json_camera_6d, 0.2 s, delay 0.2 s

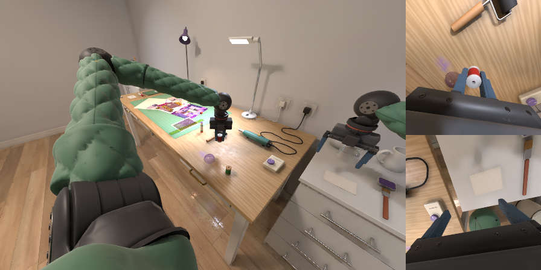R 524 83 527, 1 83 56, 66 41 -62, 110. L 92 20 743, 2 83 56, 100 2 -6, 26. Camera 523, 0 -83 -56
{"right": {"position": [0.524, 0.083, 0.527], "rotation": [0.749, -0.373, 0.548, 0.663, 0.415, -0.623], "gripper": 0.110}, "left": {"position": [0.092, 0.020, 0.743], "rotation": [0.063, -0.560, 0.826, 0.998, 0.022, -0.062], "gripper": 0.026}}

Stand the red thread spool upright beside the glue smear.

{"right": {"position": [0.525, 0.084, 0.527], "rotation": [0.749, -0.372, 0.549, 0.663, 0.414, -0.624], "gripper": 0.110}, "left": {"position": [0.035, 0.017, 0.749], "rotation": [0.061, -0.561, 0.826, 0.998, 0.030, -0.054], "gripper": 0.016}}
